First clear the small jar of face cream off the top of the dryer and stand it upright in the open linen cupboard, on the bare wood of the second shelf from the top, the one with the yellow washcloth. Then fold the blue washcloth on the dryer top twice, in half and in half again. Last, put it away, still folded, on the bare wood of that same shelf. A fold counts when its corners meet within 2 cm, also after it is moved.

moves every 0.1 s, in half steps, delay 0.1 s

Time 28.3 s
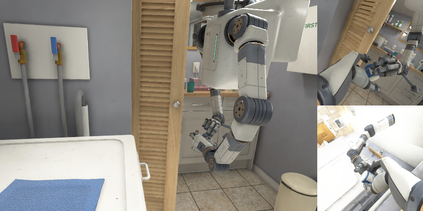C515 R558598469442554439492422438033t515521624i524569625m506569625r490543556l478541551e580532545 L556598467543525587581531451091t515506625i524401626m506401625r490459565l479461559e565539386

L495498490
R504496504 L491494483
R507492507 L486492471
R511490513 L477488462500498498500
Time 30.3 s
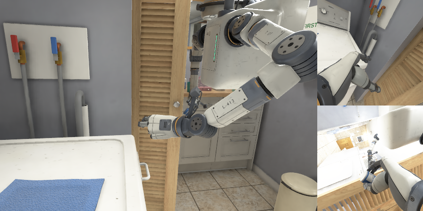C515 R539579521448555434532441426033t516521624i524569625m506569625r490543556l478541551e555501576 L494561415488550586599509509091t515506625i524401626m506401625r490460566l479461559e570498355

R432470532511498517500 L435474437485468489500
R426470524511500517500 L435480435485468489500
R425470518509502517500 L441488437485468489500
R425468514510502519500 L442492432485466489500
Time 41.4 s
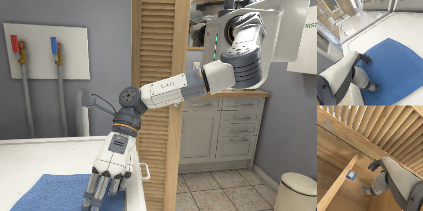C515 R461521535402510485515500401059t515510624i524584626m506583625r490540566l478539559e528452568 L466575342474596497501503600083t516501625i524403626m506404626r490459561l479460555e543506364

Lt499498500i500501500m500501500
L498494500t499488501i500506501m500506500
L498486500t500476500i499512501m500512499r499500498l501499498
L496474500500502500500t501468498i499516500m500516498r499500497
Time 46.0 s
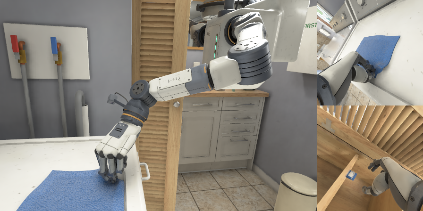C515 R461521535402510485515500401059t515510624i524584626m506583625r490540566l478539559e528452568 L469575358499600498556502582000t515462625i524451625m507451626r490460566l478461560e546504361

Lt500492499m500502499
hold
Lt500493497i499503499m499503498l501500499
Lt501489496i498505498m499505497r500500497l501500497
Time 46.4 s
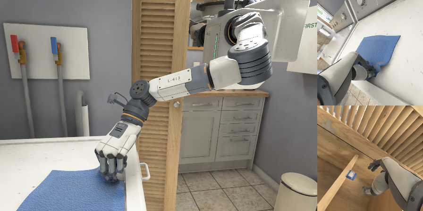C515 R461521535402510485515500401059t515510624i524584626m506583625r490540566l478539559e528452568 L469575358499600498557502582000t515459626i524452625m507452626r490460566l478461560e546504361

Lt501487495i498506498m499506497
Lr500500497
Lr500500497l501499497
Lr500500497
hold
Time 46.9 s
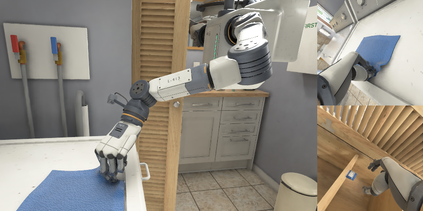C515 R461521535402510485515500401059t515510624i524584626m506583625r490540566l478539559e528452568 L469575358499600498557502582000t515458625i525454624m506453625r490460563l479461557e546504361

Lr500500497l500500498
Ll500500498
Lr500499497l500500498
Lt501489496i498503499r500500498
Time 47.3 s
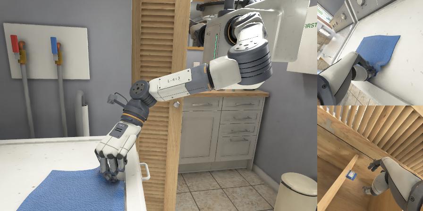C515 R461521535402510485515500401059t515510624i524584626m506583625r490540566l478539559e528452568 L469575358499600498557502582000t515458625i525454624m506453625r490460559l479460553e546504361

Lt501498498i499496501m500496499r500500501l500500501
Lt500512500i500483502m501481502r500500504l500500503
Lt500521500i500475501m501477501r500500504l500501503
Lt501523500i502477500m500478500
Lt500519499i499478497m499482498r500500502l501502503
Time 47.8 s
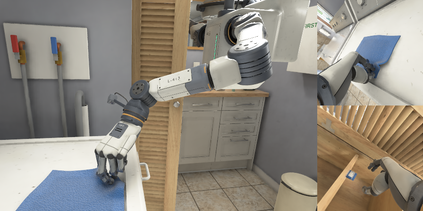C515 R461521535402510485515500401059t515510624i524584626m506583625r490540566l478539559e528452568 L469575358499600498557502582010t515466624i524443626m507439626r490460561l478460555e546504361

Lt500513499i498486498m499487499r500500502
Lt500509499i498489498m499495500l500500502
Lt500505500m500502501r500500502
Lt500493500i501500501m500501500l500499501
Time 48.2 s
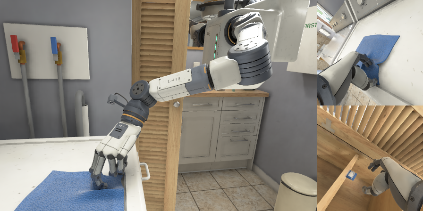C515 R461521535402510485515500401059t515510624i524584626m506583625r490540566l478539559e528452568 L469576358499600498556502582049t515485623i522420623m506422625r491460564l479462558e546504361

Lt500486500i501505502m500502500r500499500l500499499
L498500498t501483499i501507501m500502499r500500497l501499497
Li500506501
Lm500502500r500500497
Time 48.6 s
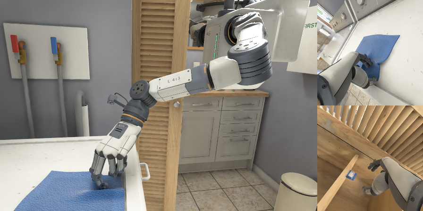C515 R461521535402510485515500401059t515510624i524584626m506583625r490540566l478539559e528452568 L469575358499600498556502583036t515475623i524423625m506425625r491460564l479461557e546504361

Lt500496500i500503500m500503500r499500497l500499498
Lt500499500l500500498
L500502498t499501501r500500497l500500498
Lr500499499l500499499
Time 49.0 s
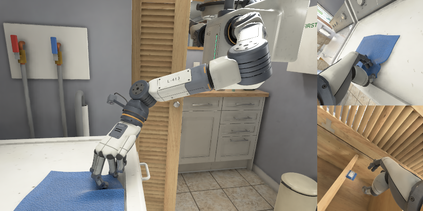C515 R461521535402510485515500401059t515510624i524584626m506583625r490540566l478539559e528452568 L469575358499600498556502582025t516468623i524428625m506428624r490460560l479460554e546504361

L500500498t499503501m500500501l500499500
L500492498r500499502l500500502
L500482498
L500470498500496500500r500500503l501501503
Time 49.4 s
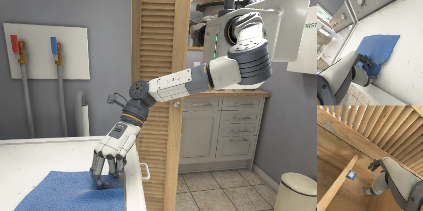C515 R461521535402510485515500401059t515510624i524584626m506583625r490540566l478539559e528452568 L469574358499600498556502582028t515470624i524428625m506428625r490459560l478460554e546503361

L500464498500490500500t500509501i500498501m500499500l500500502
L502472496500480500500r500500502l500500502
L503484492500472500500r500500502l500500502
L503492490500468500500r500500502e481498508
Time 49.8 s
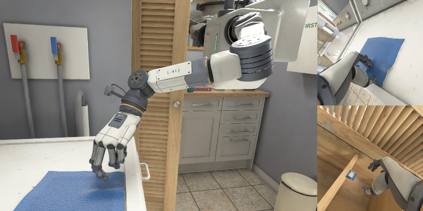C515 R461521535402510485515500401059t515510624i524584626m506583625r490540566l478539559e528452568 L469568357499600498550502587035t515476624i524427625m506427625r490459562l478460557e546502360

L503494490500464500500r500500502l500500502
L505496488500462500500r500500502
L505496490500464500500
L505496490500464500500r500501501l501501501
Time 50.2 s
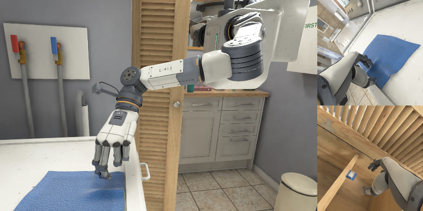C515 R461521535402510485515500401059t515510624i524584626m506583625r490540566l478539559e528452568 L470567354499600498522502598038t515479625i524426626m506427625r490459565l478460559e540503363

L505496488500464500500
L505496490500464500500
L505496492500468498500
L503496492500476498500
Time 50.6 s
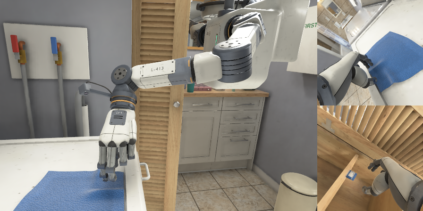C515 R461521535402510485515500401059t515510624i524584626m506583625r490540566l478539559e528452568 L471566352500600498498502600038t515479625i524426626m506427625r490460566l479461560e537504366

L502498496500486500500
L500500498500492500500
hold
hold
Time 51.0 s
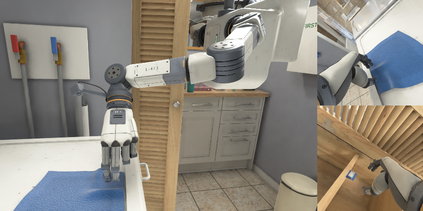C515 R461521535402510485515500401059t515510624i524584626m506583625r490540566l478539559e528452568 L472566351500600499485501599038t515479625i524426626m506427625r490460566l479461560e535504367

Lt500501500m500499500
L500504504t500507500i500493500m500493500
L501508508500502500500
L501516516m500494500
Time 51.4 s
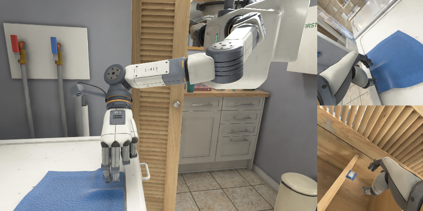C515 R461521535402510485515500401059t515510624i524584626m506583625r490540566l478539559e528452568 L472566352501600499485501599048t515484625i524421626m506422625r490460566l479461560e534505368

L502524520500502500500i500498500
L501526518500502500500
L501526512500502500500
L500524506
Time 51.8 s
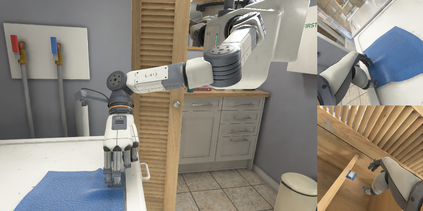C515 R461521535402510485515500401059t515510624i524584626m506583625r490540566l478539559e528452568 L472571355500600499487501599052t515486625i524419626m506420625r490460566l479461560e534507369

L500522502
L500516500
L500510500e500498500
Le500494498
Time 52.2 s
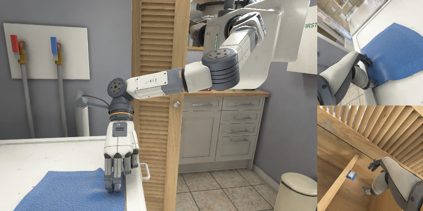C515 R461521535402510485515500401059t515510624i524584626m506583625r490540566l478539559e528452568 L472575356501600499487502599052t515486625i524419626m506420625r490460566l479461560e534509370

hold
L500502500
hold
Lt500494500i500505500m500505500
hold
Li500505500m500505500
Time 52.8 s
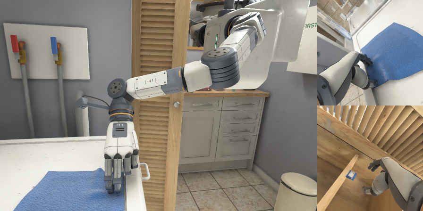C515 R461521535402510485515500401059t515510624i524584626m506583625r490540566l478539559e528452568 L472575356500600499487501599051t515486625i524420626m506420625r490460566l479461560e533508370

Lt500495500i500506500m500505500
Lt500495500i500506500m500505500
Li500506500m500505500
Lt500495500i500506500m500505500
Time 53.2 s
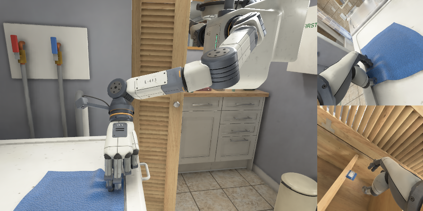C515 R461521535402510485515500401059t515510624i524584626m506583625r490540566l478539559e528452568 L472575356500600499487501599036t515479625i524428626m506428625r490460566l479461560e533508370

Lt500495500i500506500m500505500
Lt500495500i500506500m500505500
Lt500494499i500507499m500505500
Lt500494499i500507499m500505500
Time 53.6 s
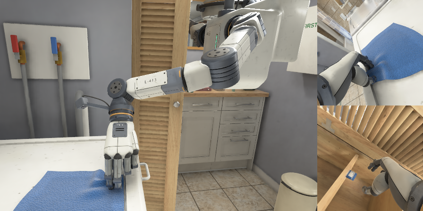C515 R461521535402510485515500401059t515510624i524584626m506583625r490540566l478539559e528452568 L472575356500600499487502599026t515474625i524434626m506433625r490460566l479461560e533508370

Lt500495500i500506500m500505500
Lt500496500i500505500m500505500
Lt500496500i500505500m500505500
Lt500494500i500506500m500505500
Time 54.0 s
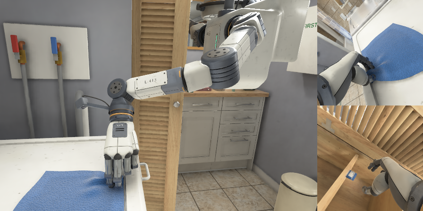C515 R461521535402510485515500401059t515510624i524584626m506583625r490540566l478539559e528452568 L472575356500600499487502599015t515469625i524441626m506439625r490460566l479461560e533508370

Li500506500m500505500
Lt500493500i500507500m500506500
Lt500492499i499508499m500506500
Lt501491499i499509498m500506499
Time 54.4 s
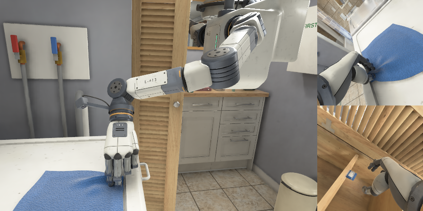C515 R461521535402510485515500401059t515510624i524584626m506583625r490540566l478539559e528452568 L472575356500600498487502599007t514466625i525446627m506444626r490460566l479461560e533508370

Lt501496499m500507499
Li499504499m500507499
Lt502492498i498504498m500503498
Lt502487497i498506498m499503497r500500499l500500499
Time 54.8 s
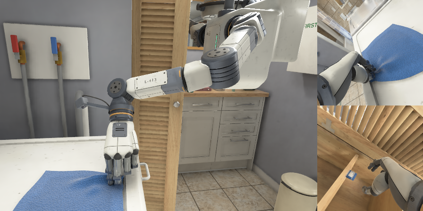C515 R461521535402510485515500401059t515510624i524584626m506583625r490540566l478539559e528452568 L472575356500600499487502599003t513467626i525449626m507448627r490460566l479461560e533508370

Lt503482495i498507497m499505496r500500497l500500497
Lt503482495l501500497
Lr500500497
Lr500500497l501499497
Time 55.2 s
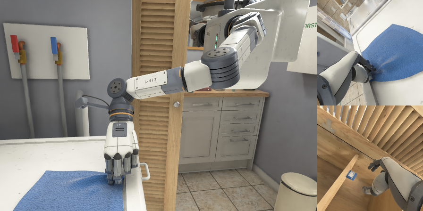C515 R461521535402510485515500401059t515510624i524584626m506583625r490540566l478539559e528452568 L472575356500600499487501599002t513465626i525449626m506448626r490460564l479461557e533508370

hold
Lr500500497
Lr500500497l500500498
L502498500498502500500l500500498
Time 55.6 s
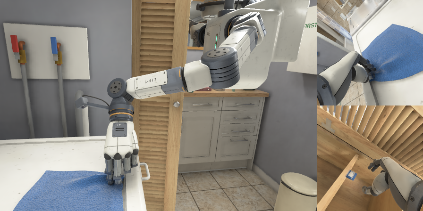C515 R461521535402510485515500401059t515510624i524584626m506583625r490540566l478539559e528452568 L472575356500600499487501599001t513465626i525449626m506448626r491460560l479460554e533508370

L502494500498504500500r500499497l500500498
L500486500498508500500l500499498
L502476500496510500500
L508472503494512500500r499499499
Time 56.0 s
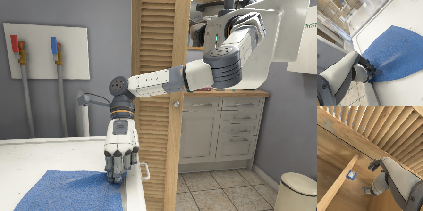C515 R461521535402510485515500401059t515510624i524584626m506583625r490540566l478539559e528452568 L472573356500600497491503600000t514464625i525449626m506447626r491459557l479460552e534508369

L515474509494514500500l500499499
L523480512496514500500r499498499
L531488516496514498500
L537494517496514498500
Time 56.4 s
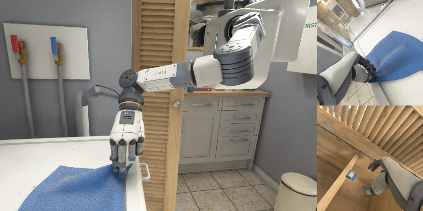C515 R461521535402510485515500401059t515510624i524584626m506583625r490540566l478539559e528452568 L476568358499600493501507600000t514463625i525449626m506447626r490458556l478458551e539505365

L537498517496514500500
L539504517496514500500
L539508517496514500500
L539510515496512500500
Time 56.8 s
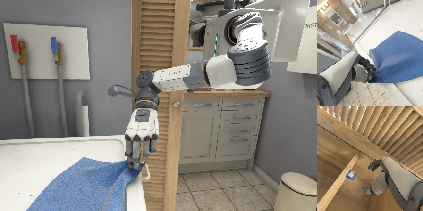C515 R461521535402510485515500401059t515510624i524584626m506583625r490540566l478539559e528452568 L484568362498599490512510599000t514463625i525449626m506447626r490457556l478458551e546504361

L537510515496512500500
L535510513498512500500
L529508512498510500500
L521506508498506500500
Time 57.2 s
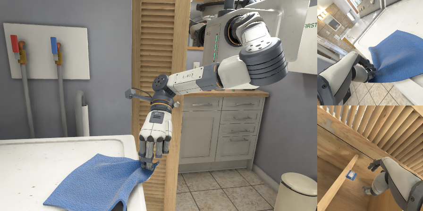C515 R461521535402510485515500401059t515510624i524584626m506583625r490540566l478539559e528452568 L493570365497599487522513597000t514463625i525449626m506447626r490457556l478458551e553503359

L512504505498504500500
hold
L502502502
hold
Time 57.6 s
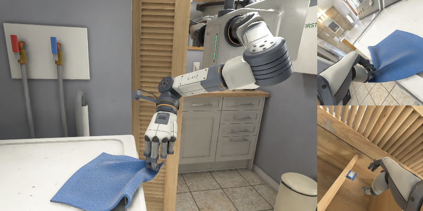C515 R461521535402510485515500401059t515510624i524584626m506583625r490540566l478539559e528452568 L495571366496599486523514596000t515463625i525449626m506447626r490457556l478458551e554503358

hold
hold
hold
L498500500502498500500
L498500502504496500500e494494498
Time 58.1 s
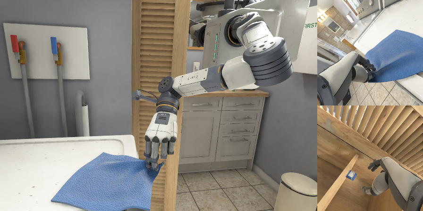C515 R461521535402510485515500401059t515510624i524584626m506583625r490540566l478539559e528452568 L495571366496599486523514596000t515463625i525449626m506447626r490457556l478458551e554504359

L497500508508492501500
L497500510512490501500
L495500512514486501500
L495502514516484503500
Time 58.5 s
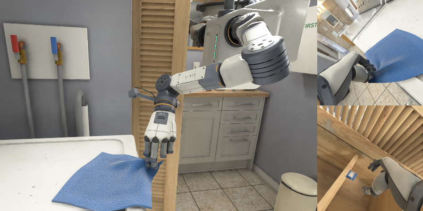C515 R461521535402510485515500401059t515510624i524584626m506583625r490540566l478539559e528452567 L494571368497600495515506599000t514463625i525449626m506447626r490457556l478458551e553503359

L495502516516484503500
L495502514516484503500
L495500514516482503500
L495500514516484503500
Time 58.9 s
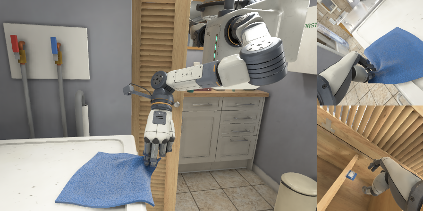C515 R461521535402510485515500401059t515510624i524584626m506583625r490540566l478539559e528452567 L493571371494600505504495600000t514463625i525450626m506447626r490457556l478458551e552503359

L497502514516486501500
L497502512514488501500
L497500508510490501500
L498500504i497507498
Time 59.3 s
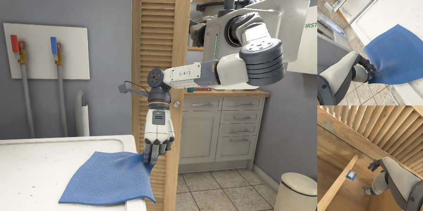C515 R461521535402510485515500401059t515510624i524584626m506583625r490540566l478539559e528452567 L492572375492599515494484599000t514463625i525450625m506447626r490457556l478458551e552504359

L500500502502498500500
hold
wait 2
L498500500
L494502502500498500500
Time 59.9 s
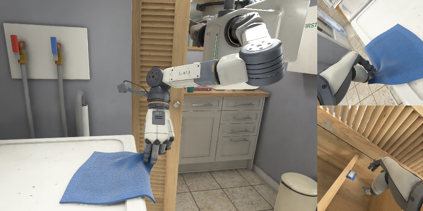C515 R461521535402510485515500401059t515510624i524584626m506583625r490540566l478539559e528452567 L492571375492598517492482598000t513464625i524450626m506448626r490457556l478458551e551504359

L490502505502498500500
L488500505502496502500
L486500505502496502500
L484502505502496500500
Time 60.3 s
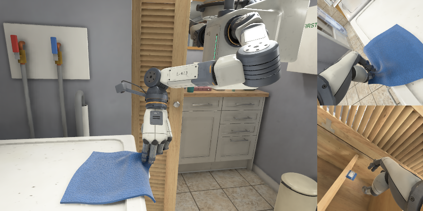C515 R461521535402510485515500401059t515510624i524584626m506583625r490540566l478539559e528452567 L490572376491598518490481598000t513464625i524451625m506448626r490457556l478458551e549505360

L484502505502496500500
L486502505502496500500
L490500503
L494500502502498502500
